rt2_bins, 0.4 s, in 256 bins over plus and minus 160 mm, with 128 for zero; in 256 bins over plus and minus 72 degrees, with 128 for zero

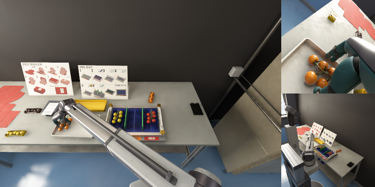R 474 749 49, 0 0 -100, -2 100 0, 68, tips 15 6 122, 24 89 123, 6 89 123, -9 31 78, -18 32 70. Base. Head 1 46. Camera 34 176 832, 70 2 -72, 3 -100 0

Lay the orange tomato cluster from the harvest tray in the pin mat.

0 128 123 110 128 128 128 67 128 128 128 128 128 128 128 128 128 128 128 128 128 128 128 128 128 128 128 128
